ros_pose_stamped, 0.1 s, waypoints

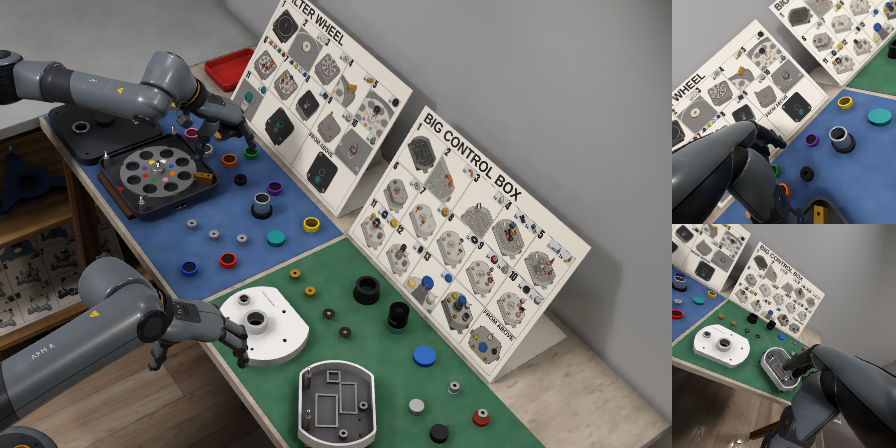R 465 -317 1073, 0 0 -100, 100 0 0, 96, tips 17 -13 122, 29 106 123, 6 107 125, -18 107 121. L 661 232 958, 0 0 -100, -100 -8 0, 63, tips 17 6 123, 29 -102 125, 6 -44 75, -13 -40 66. Base. Camera 291 -1117 2180, 30 64 -71, 93 -35 8
right_pose: {position: {x: 0.4648, y: -0.3172, z: 1.0731}, orientation: {x: -0.707, y: -0.707, z: 0.000, w: 0.000}}
right_gripper: {position: 0.0960}
right_thumb: {thumb_x: 0.0168, thumb_y: -0.0126, thumb_z: 0.1220}
right_index: {index_x: 0.0291, index_y: 0.1060, index_z: 0.1235}
right_middle: {middle_x: 0.0056, middle_y: 0.1069, middle_z: 0.1246}
right_ring: {ring_x: -0.0180, ring_y: 0.1068, ring_z: 0.1211}
left_pose: {position: {x: 0.6611, y: 0.2316, z: 0.9580}, orientation: {x: -0.734, y: 0.680, z: -0.001, w: 0.001}}
left_gripper: {position: 0.0628}
left_thumb: {thumb_x: 0.0168, thumb_y: 0.0065, thumb_z: 0.1229}
left_index: {index_x: 0.0286, index_y: -0.1020, index_z: 0.1247}
left_middle: {middle_x: 0.0056, middle_y: -0.0437, middle_z: 0.0750}
left_ring: {ring_x: -0.0131, ring_y: -0.0402, ring_z: 0.0664}
base: {forward: 0.0000, left: 0.0000, turn_left: 0.000}

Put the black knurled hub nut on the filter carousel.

right_pose: {position: {x: 0.4653, y: -0.3168, z: 1.0734}, orientation: {x: -0.707, y: -0.707, z: 0.000, w: 0.000}}
left_pose: {position: {x: 0.6666, y: 0.2303, z: 0.9559}, orientation: {x: -0.689, y: 0.725, z: -0.001, w: -0.003}}
left_gripper: {position: 0.0327}
left_thumb: {thumb_x: 0.0168, thumb_y: -0.0163, thumb_z: 0.1236}
left_index: {index_x: 0.0269, index_y: -0.0829, index_z: 0.1252}
left_middle: {middle_x: 0.0056, middle_y: -0.0433, middle_z: 0.0746}
left_ring: {ring_x: -0.0131, ring_y: -0.0402, ring_z: 0.0665}
base: {forward: -0.0002, left: 0.0000, turn_left: 0.000}
